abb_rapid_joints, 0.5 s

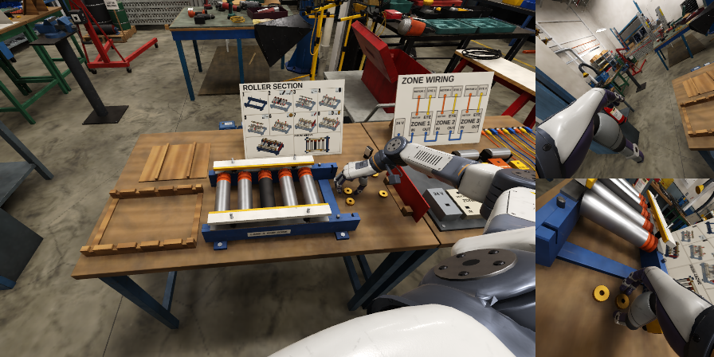R joints 28 71 -47 62 124 -55 -84, 475 -547 17, 0 1 -100, 66 75 1, 40, tips 15 19 125, 24 74 126, 6 74 126, -10 40 66, -21 39 59. L joints 101 98 -61 129 80 -69 35, 441 395 484, 42 0 -91, -91 0 -42, 96, tips 15 12 123, 21 -106 124, 4 -106 125, -13 -107 122, -28 -104 102. Torso joints 793. Base. Camera 121 -36 655, 61 -31 -72, -45 -89 0
T_ROB_R: MoveAbsJ [27.7,71.4,-47.4,62.3,124.4,-55.5,-83.9], vmax, fine, tool0;
T_ROB_R: g_MoveTo 39.8;
T_ROB_R: Set_thumb [15.3,19.3,124.5];
T_ROB_R: Set_index [23.8,74.2,125.6];
T_ROB_R: Set_middle [6.0,74.0,125.6];
T_ROB_R: Set_ring [-9.7,40.2,66.0];
T_ROB_R: Set_little [-21.3,39.3,59.3];
T_ROB_L: MoveAbsJ [100.8,97.9,-61.4,129.2,80.5,-68.8,34.8], vmax, fine, tool0;
T_ROB_L: g_MoveTo 96.0;
T_ROB_L: Set_thumb [15.0,12.0,123.1];
T_ROB_L: Set_index [21.1,-105.7,124.2];
T_ROB_L: Set_middle [4.0,-106.2,125.3];
T_ROB_L: Set_ring [-12.6,-106.9,121.5];
T_ROB_L: Set_little [-28.2,-104.4,102.2];
Set_torso [792.9];
Set_base [0.0,0.0,0.0];

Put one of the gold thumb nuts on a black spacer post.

T_ROB_R: MoveAbsJ [27.6,71.3,-47.4,62.1,124.3,-55.4,-84.1], vmax, fine, tool0;
T_ROB_R: g_MoveTo 23.5;
T_ROB_R: Set_thumb [15.8,33.6,121.4];
T_ROB_R: Set_index [22.8,66.4,124.0];
T_ROB_R: Set_middle [6.0,66.8,123.0];
T_ROB_R: Set_ring [-9.8,40.2,63.5];
T_ROB_R: Set_little [-21.3,39.3,57.3];
Set_base [0.0,0.1,0.0];
